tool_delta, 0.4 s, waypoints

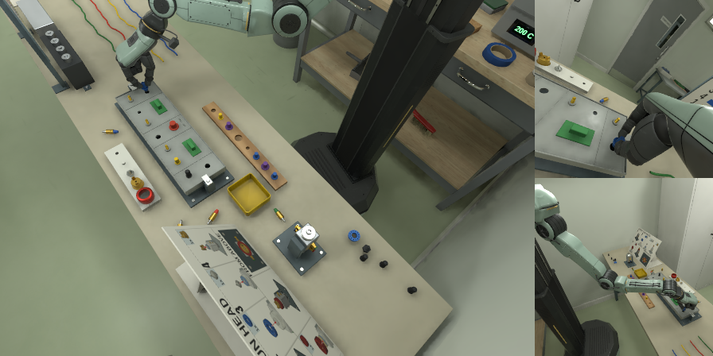R -372 707 720, -5 100 -2, -91 -5 -41, 0, tips 19 44 148, 22 68 150, 8 54 76, -13 52 68. Camera 799, 4 88 47, 100 -4 0

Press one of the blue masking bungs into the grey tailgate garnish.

R499499506500500500500t502516494i502484494m500500500r500500500
